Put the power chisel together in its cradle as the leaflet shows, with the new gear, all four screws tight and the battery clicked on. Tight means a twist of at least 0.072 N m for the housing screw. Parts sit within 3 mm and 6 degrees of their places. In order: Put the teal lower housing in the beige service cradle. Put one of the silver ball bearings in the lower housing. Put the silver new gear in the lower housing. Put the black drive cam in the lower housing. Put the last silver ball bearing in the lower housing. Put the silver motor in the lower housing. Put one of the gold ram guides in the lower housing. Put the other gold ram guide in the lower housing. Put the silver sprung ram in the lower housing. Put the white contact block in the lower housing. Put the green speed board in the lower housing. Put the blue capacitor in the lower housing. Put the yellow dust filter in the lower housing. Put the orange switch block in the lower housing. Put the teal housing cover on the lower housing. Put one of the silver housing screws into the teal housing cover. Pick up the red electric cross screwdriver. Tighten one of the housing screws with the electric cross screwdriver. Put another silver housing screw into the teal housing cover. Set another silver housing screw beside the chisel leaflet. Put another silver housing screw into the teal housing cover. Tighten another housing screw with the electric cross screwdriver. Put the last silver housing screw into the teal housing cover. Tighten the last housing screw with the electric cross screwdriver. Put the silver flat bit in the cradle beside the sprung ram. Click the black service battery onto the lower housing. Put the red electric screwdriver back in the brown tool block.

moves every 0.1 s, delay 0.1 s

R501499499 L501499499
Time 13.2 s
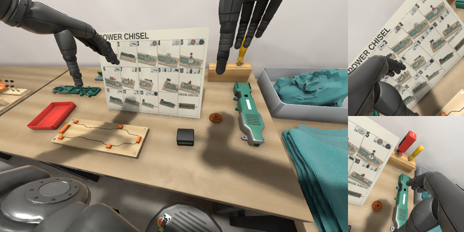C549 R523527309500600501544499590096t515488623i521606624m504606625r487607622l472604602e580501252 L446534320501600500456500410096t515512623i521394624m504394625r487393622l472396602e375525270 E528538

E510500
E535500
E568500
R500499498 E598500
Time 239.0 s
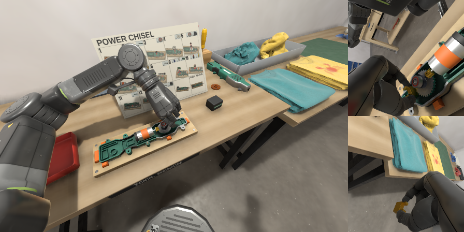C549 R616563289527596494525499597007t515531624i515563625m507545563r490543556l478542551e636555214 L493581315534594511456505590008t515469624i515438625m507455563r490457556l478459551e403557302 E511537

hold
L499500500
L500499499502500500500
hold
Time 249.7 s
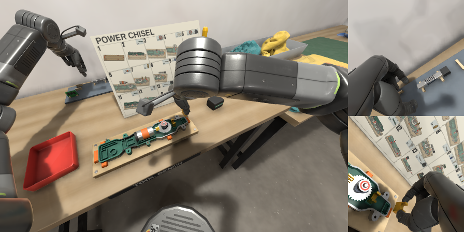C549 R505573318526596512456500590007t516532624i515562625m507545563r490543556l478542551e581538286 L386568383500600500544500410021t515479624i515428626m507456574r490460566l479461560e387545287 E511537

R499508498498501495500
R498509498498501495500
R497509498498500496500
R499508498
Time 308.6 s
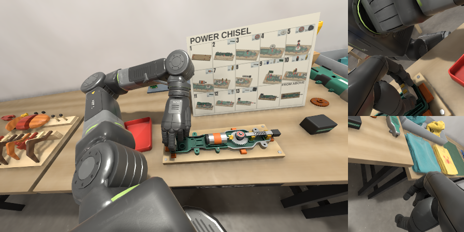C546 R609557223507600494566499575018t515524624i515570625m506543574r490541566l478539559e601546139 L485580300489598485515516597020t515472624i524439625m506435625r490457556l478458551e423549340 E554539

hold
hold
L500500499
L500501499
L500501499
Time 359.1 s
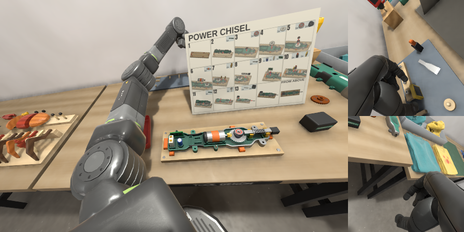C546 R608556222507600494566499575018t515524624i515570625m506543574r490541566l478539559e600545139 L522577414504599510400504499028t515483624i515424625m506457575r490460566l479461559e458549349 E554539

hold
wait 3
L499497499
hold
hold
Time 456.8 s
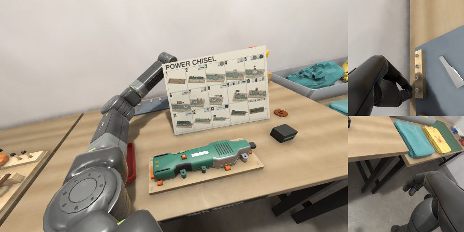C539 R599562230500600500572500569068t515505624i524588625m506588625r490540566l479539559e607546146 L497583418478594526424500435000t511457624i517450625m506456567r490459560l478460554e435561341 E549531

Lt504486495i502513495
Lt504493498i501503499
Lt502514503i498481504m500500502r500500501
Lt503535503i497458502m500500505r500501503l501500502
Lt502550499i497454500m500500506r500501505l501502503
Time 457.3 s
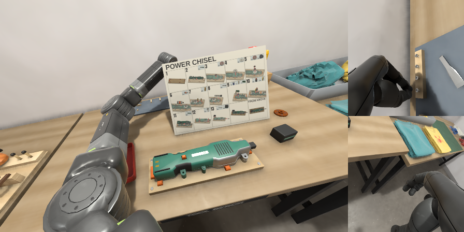C539 R599562230500600500572500569068t515505624i524588625m506588625r490540566l479539559e607546146 L497583418478594526424500435000t513463626i516442627m506456568r490458560l478460554e435561341 E549531

Lt502540497i500462495m500500505r500501505l501502503
Lt501525495r500501503l500501503
Li501490497r500500502
Lt500504499
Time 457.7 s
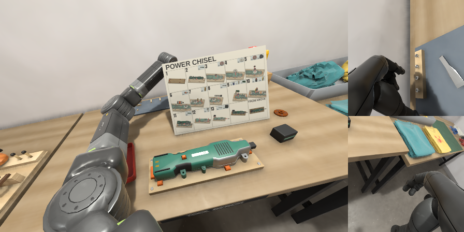C539 R599562230500600500572500569068t515505624i524588625m506588625r490540566l479539559e607546146 L497583418478594526424500435067t515510624i515400625m506456574r490460565l479462558e435561341 E549531

Ll500500501
Lt500490502i500504501
Lt500484501i500510500
Lt500487501i500510500l500499501
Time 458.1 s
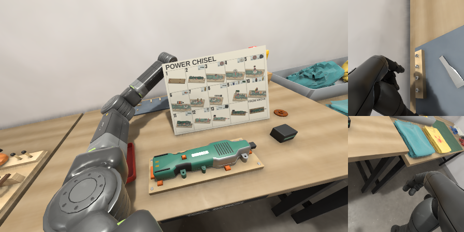C539 R599562230500600500572500569068t515505624i524588625m506588625r490540566l479539559e607546146 L497583418478594526424500435063t515507624i515402626m506456574r490460566l479462559e435561341 E549531

Lt500491497i500507498
Lt500492491i500508490
Lt501488483i501512482
Li501510484
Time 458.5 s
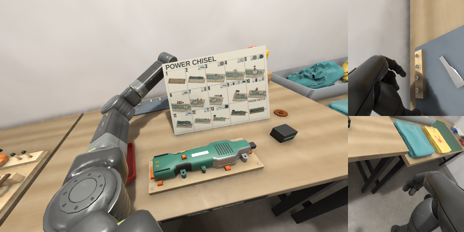C539 R599562230500600500572500569068t515505624i524588625m506588625r490540566l479539559e607546146 L497583418478594526424500435040t515491619i515416620m506456574r490460566l479461560e435561341 E549531

Lt501490491i501509492
Lt501490497i501510499
Lt501490499i501512500
Lt501491499i501505500
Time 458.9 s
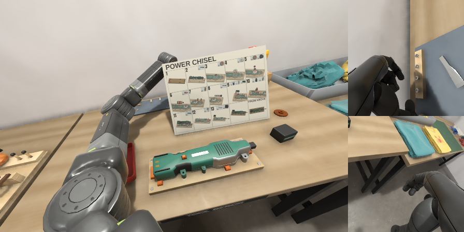C539 R599562230500600500572500569068t515505624i524588625m506588625r490540566l479539559e607546146 L497583418478594526424500435020t517478607i517429608m506456574r490460566l479461560e435561341 E549531

Lt500496500
Lt499504499i500502499m500500499r500500499l500500499
Lt499503500i500503500m500500501r500500501l501500500
Lt500499500
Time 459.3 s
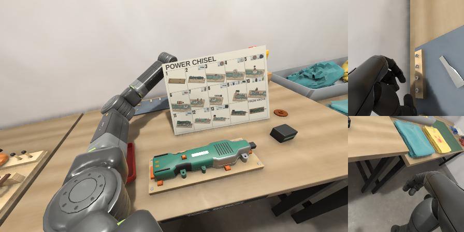C539 R599562230500600500572500569068t515505624i524588625m506588625r490540566l479539559e607546146 L497583418478594526424500435015t517476606i517435608m507456574r490460566l479461559e435561341 E549531

Lm500500501r500500501
Lt501496500
Lt500499499i500503499m500500499r500500499l500500499
Li500500499m499500500l499500500
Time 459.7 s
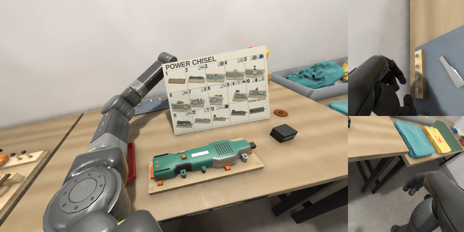C539 R599562230500600500572500569068t515505624i524588625m506588625r490540566l479539559e607546146 L497583418478594526424500435010t517472606i518437607m506457574r490460566l478461560e435561341 E549531

Lt500500499i500501499
Lt501498500i500499500
hold
Lt500499501
L499501501l501500500
L497508507
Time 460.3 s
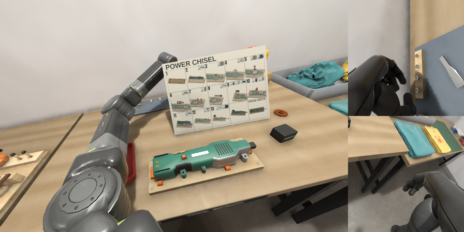C539 R599562230500600500572500569068t515505624i524588625m506588625r490540566l479539559e607546146 L497583418478594526424500435009t518470606i518436607m506457574r490460566l478461560e435561341 E549531

L496514510
L497516506
L499514501
L499510499
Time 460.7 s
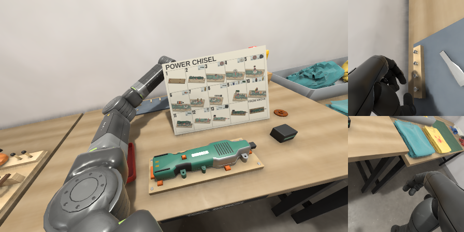C539 R599562230500600500572500569068t515505624i524588625m506588625r490540566l479539559e607546145 L496589421478594525424500435009t517470607i518436607m506457574r490460566l479461560e435562341 E549531

L499508499
L500507499
L500506500
hold
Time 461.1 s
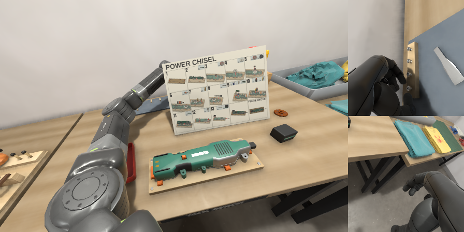C539 R599562230500600500572500569068t515505624i524588625m506588625r490540566l479539559e607546146 L496593422478594526424500435009t517470607i518436607m506457574r490460566l479461560e435564341 E549531

L500499499
hold
hold
L500498497
L499498496i499499501
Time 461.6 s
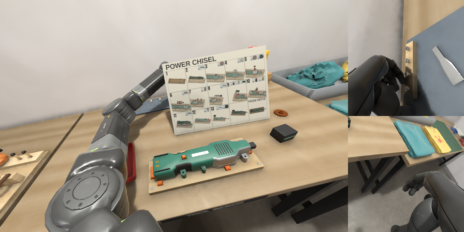C539 R599562230500600500572500569068t515505624i524588625m506588625r490540566l479539559e607546146 L496594422478594526424500435009t517470607i518436607m506457574r490460566l479461560e435564340 E549531

L499499497
L500501499
hold
L500501499
hold
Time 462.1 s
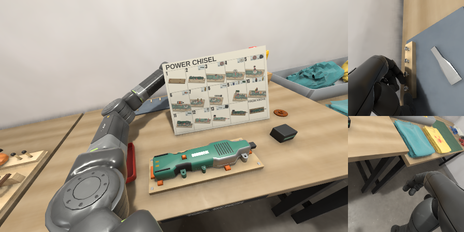C539 R599562230500600500572500569068t515505624i524588625m506588625r490540566l479539559e607546146 L496594421479594526424500435009t517470607i518436608m506457574r490460566l479461560e434564341 E549531

hold
Li500500501
L500502499
hold
hold
Lt500495500i500505501
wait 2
Lt500498500i500505500
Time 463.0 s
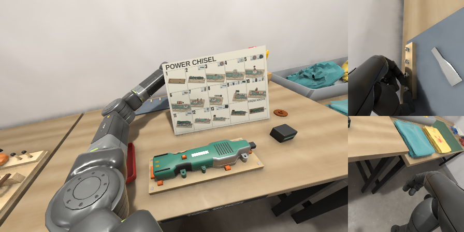C539 R599562230500600500572500569068t515505624i524588625m506588625r490540566l479539559e607546146 L496594421479594526424501435003t517466607i518439608m506457574r490460566l479461560e434564341 E549531

Li501505500
Lt500499500i500505500
Lt500498500i500505501
Lt500502500i500500501
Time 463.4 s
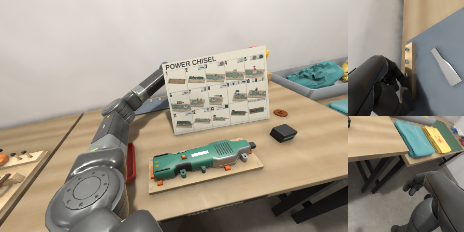C539 R599562230500600500572500569068t515505624i524588625m506588625r490540566l479539559e607546146 L496594421479594526424501435000t517464607i519444608m506457574r490460566l479461560e434564341 E549531

Lt501499499i501502499m501500499r500500499l500500499
Lt501498498i501502498m501500497r500500497l500500497
L499500499
L499497499t500497498i500503499m500500497r500500497l500500497
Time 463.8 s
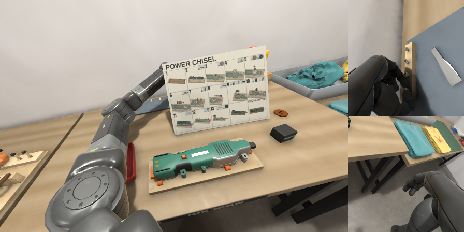C539 R599562230500600500572500569068t515505624i524588625m506588625r490540566l479539559e607546146 L496594421479594526424500435000t518464606i519444607m507457572r490460563l479461557e434564340 E549531

L500494499t500498499m500500497r500500497l500500498
L500493499t500499500i500502500m500500497l500500498
L500494499m500500497r500499498l500499498
Lm500499498
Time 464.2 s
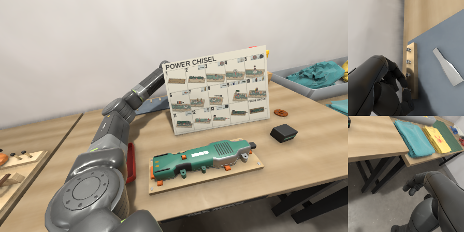C539 R599562230500600500572500569068t515505624i524588625m506588625r490540566l479539559e607546146 L496592421478594526424500435000t518464606i519444608m507457568r490459560l479460555e435563341 E549531

Li500503499
hold
Lm500500501r500500501l500500501
hold
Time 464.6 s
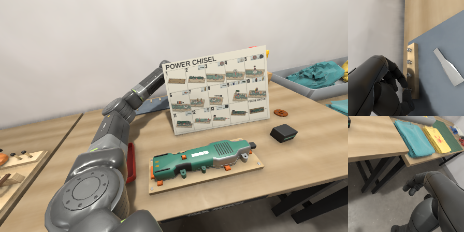C539 R599562230500600500572500569068t515505624i524588625m506588625r490540566l479539559e607546146 L496592421478594526424500435000t518464606i519445608m507456567r490459560l479460554e435563341 E549531

hold
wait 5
L500498499
hold
hold
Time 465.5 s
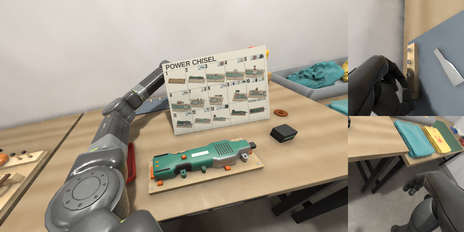C539 R599562230500600500572500569068t515505624i524588625m506588625r490540566l479539559e607546146 L496592421478594526424500435000t518464606i519445608m507456568r490459561l478460555e435563341 E549531

hold
hold
hold
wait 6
L500495499
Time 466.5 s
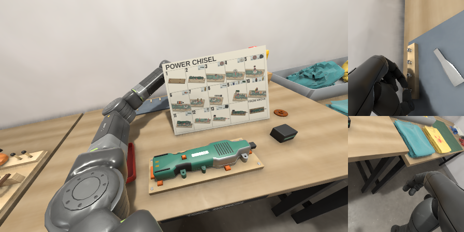C539 R599562230500600500572500569068t515505624i524588625m506588625r490540566l479539559e607546146 L496592421478594526424500435000t518464606i519445608m507456568r490459561l478460555e435563341 E549531

L500492499
L500489498
L499489498
L499487498
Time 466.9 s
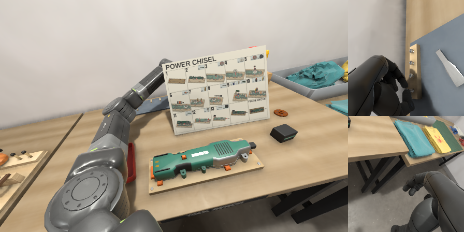C539 R599562230500600500572500569068t515505624i524588625m506588625r490540566l479539559e607546146 L496589421478594526424500435000t518464606i519446607m507456568r490459561l478460555e435563341 E549531

L499487499t500498499
L499490499
hold
hold
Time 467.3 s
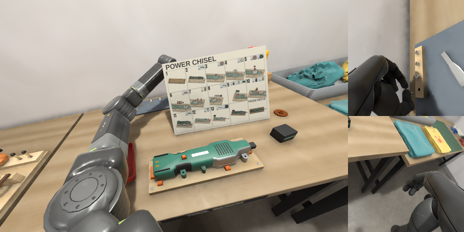C539 R599562230500600500572500569068t515505624i524588625m506588625r490540566l479539559e607546146 L496586421478594526424500435000t518464606i519446607m507456568r490459561l478460555e436562341 E549531

hold
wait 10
L493496495500504500500
L486493489500509500500
L478490483500514500500
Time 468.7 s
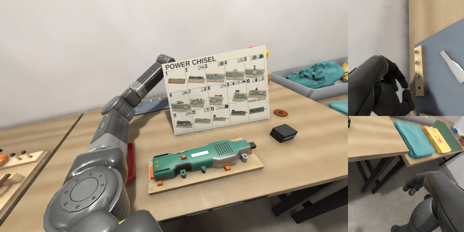C539 R599562230500600500572500569068t515505624i524588625m506588625r490540566l479539559e607546145 L493585419480594527420500440000t518464606i519446607m507456568r490459561l478460555e432561340 E549531

L472489478500517500500
L467489475500516500500
L464491473500515500500
L463492472499514499500t500498499i500502499
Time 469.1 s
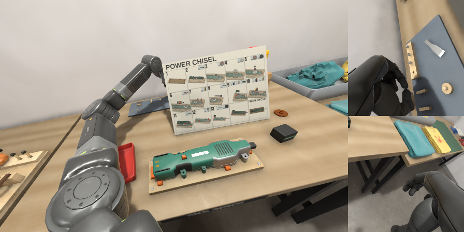C539 R599562230500600500572500569068t515505624i524588625m506588625r490540566l479539559e607546146 L481581410486594532409500459000t518464606i519446607m507456568r490459561l478460555e416558333 E549531

L463492472499513499500t500497499m500500499r500500499l500500499
L467492469499509500500i500503499
L472492465500506500500t500496499m500500498r500499498l500500498e466485470
L476493462
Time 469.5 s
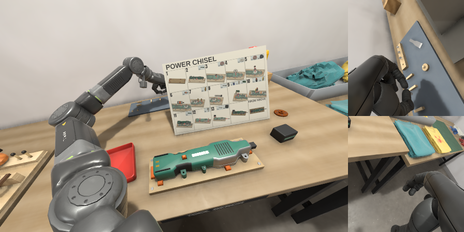C539 R599561230500600500572500569068t515505624i524588625m506588625r490540566l479539559e608546146 L467578398491594533404500472000t517463606i519446607m507456567r490459559l478460554e401551321 E549531

L479494461i501503498m500500498r499499498l500499499
L482496459t501496498i501504498
L484497458
L486496458499500500500e479493466
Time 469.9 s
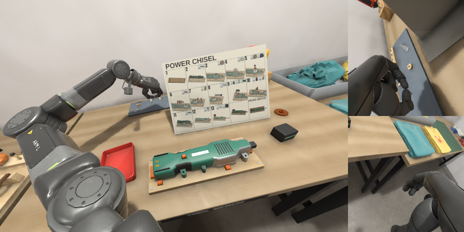C539 R599561230500600500572500569068t515505624i524588625m506588625r490540566l479539559e608546146 L459576381491594533404501473000t517463606i519447607m507456565r490458558l478459553e389545305 E549531

L490495457
L495496456
L499497456
L502497464
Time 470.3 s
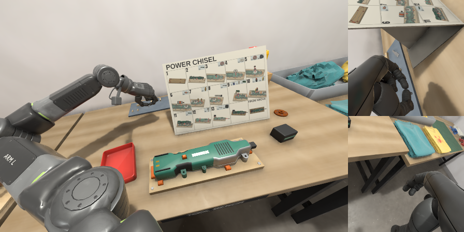C539 R599562230500600500572500569068t515505624i524588625m506588625r490540566l479539559e608546146 L457575361491594533404501473000t517463606i519447607m507456565r490458558l478459553e383544292 E549531

L502497476
L501498489
Lt501497498i500502499
Li500501500m500500502r500500501l501501501
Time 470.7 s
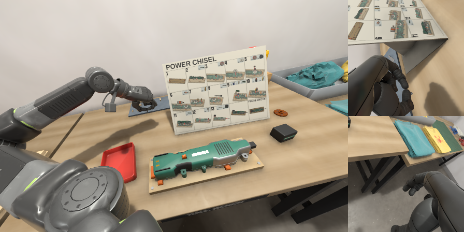C539 R599562230500600500572499569068t515505624i524588625m506588625r490540566l479539559e608546146 L457575357491594533404500473000t517463606i519447607m507456565r490458558l478459553e381543288 E549531

Lr500501502
Lm500500502
Lm500500502l500500501
L501500500
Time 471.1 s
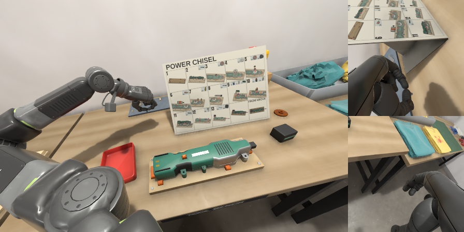C539 R599562230500600500572499569068t515505624i524588625m506588625r490540566l479539559e608546146 L458575357491594533404500473000t517463606i519446608m507456567r490459560l478460554e381543288 E549531

L501500501
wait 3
L501499500
L502499500
L503499501 B500499502
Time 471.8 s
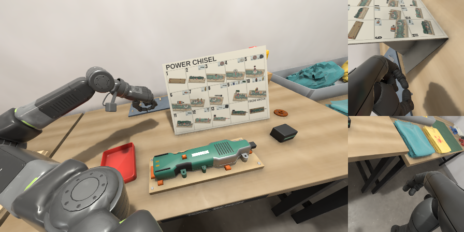C539 R599562230500600500572499569068t515505624i524588625m506588625r490540566l479539559e608546146 L458575357491594533404500473000t517463606i519446608m507456568r490459560l478460554e381543288 E549531

L503500501500501500500 B500499503
L504499501 B499499504
L506499502500501500500 B499499505
L506499503500501500500 B499498506
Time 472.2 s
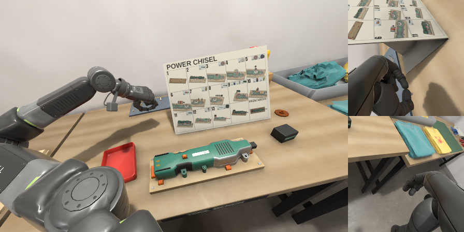C539 R599562230500600500572499569068t515505624i524588625m506588625r490540566l479539559e608546146 L459575358492594533403500474000t517463606i519446608m507456568r490459560l478460554e382543290 E549531

L507499503500502500500 B499498507
L509499503 B499498508
L509499504500502500500 B499497509
L510500505500502500500 B499497510
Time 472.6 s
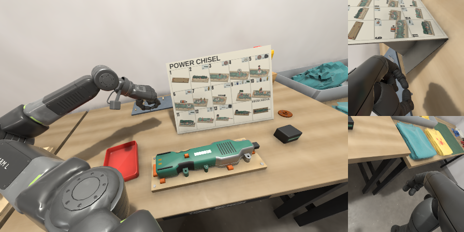C539 R599562230500600500572499569068t515505624i524588625m506588625r490540566l479539559e608546146 L462575359492594533403500476000t517463606i519446608m507456568r490459560l478460554e383543293 E549531

L511499504500502500500 B499497511
L512499504500502500500 B499497511
L512499505500503500500 B498496512
L514499505501503500500 B498496513
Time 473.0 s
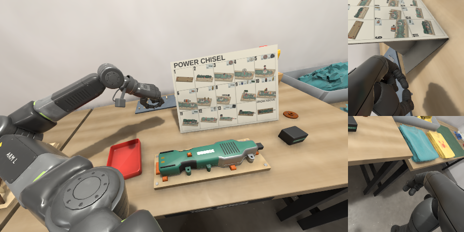C539 R599562230500600500572499569068t515505624i524588625m506588625r490540566l479539559e608546146 L467575361493594533402500479000t517463606i519446608m507456568r490459560l478460554e385544298 E549531

L514499505501503500500 B498496514
L515499506500503500500 B498496515
L516499506500503500500 B498495516
L517499506500504500500 B498495516
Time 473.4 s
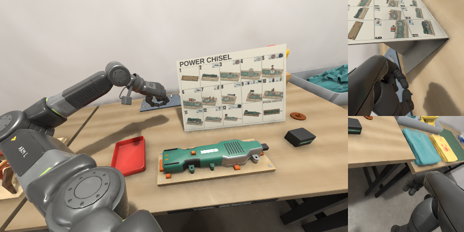C539 R599562230500600500572499569068t515505624i524588625m506588625r490540566l479539559e608546146 L472575364495594533401500484000t517463606i519446608m507456568r490459560l478460554e389545305 E549531

L519499506500504500500 B498495517
L519499506500504500500 B498494518
L519499506500504500500 B498494519
L521499505501504500500 B497494520
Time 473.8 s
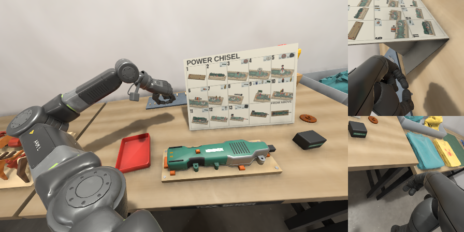C539 R599562230500600500572499569068t515505624i524588625m506588625r490540566l479539559e608546146 L480575367497594533401500489000t517463606i519446608m507456568r490459560l478460554e394548312 E549531

L521499505501504500500 B497494520
L521499505500504500500 B497494521
L523499505500504500500 B498494521
L523499505500505500500 B498494522
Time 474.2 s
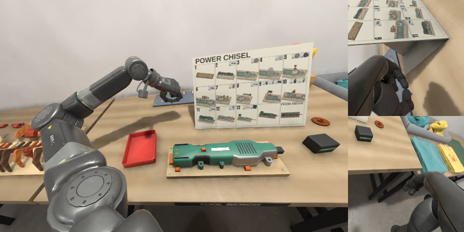C539 R599562230500600500572499569068t515505624i524588625m506588625r490540566l479539559e608546146 L490575370499594533400500496000t517463606i519446608m507456568r490459560l478460554e402552322 E549531

L524499505500505500500 B497493523
L524499504501505500500 B497493523
L524498503501505500500 B497493523
L525498503500505500500 B497493524
